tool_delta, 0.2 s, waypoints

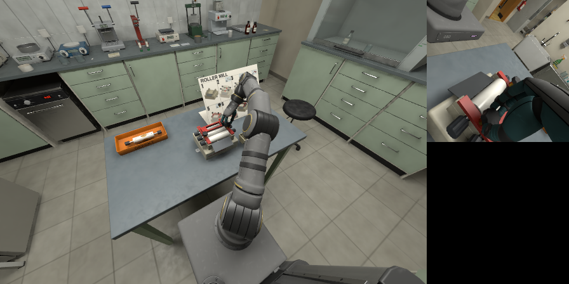R 78 501 549, 0 100 0, -79 0 -61, 21, tips 13 23 104, 18 57 105, 4 56 104. Base. Head -29 50. Camera 641, 0 76 65, 100 0 0

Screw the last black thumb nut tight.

R500501500501501532485t501511497i499491498m500498500 B500500500 E500500
